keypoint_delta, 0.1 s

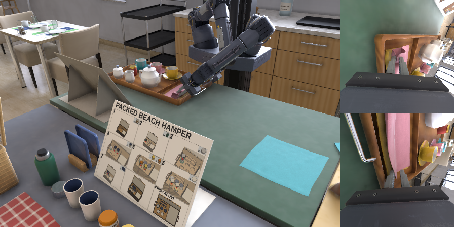R 164 667 1502, -55 71 45, -54 -71 45, 16. L 32 666 1342, -55 71 45, -54 -71 45, 10. Base. Camera 711, -2 51 86, 100 3 0

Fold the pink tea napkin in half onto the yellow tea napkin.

R500500500503503498498497502 L501500500497497501502503497
